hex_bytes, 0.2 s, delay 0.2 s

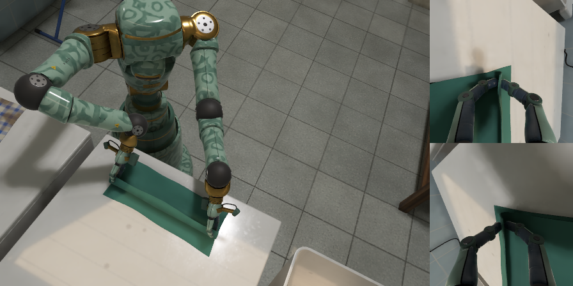R -145 942 465, -30 77 -57, 35 64 68, 2, tips 0 -4 94, 0 9 96. L 132 943 322, 1 74 -67, -46 -59 -66, 1, tips 0 3 93, 0 -9 95. Camera 974, 12 83 54, 99 -15 0

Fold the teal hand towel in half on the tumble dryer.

8027C582580080080092E80082B8018008008007F584382480080080091B8007D180780081A801
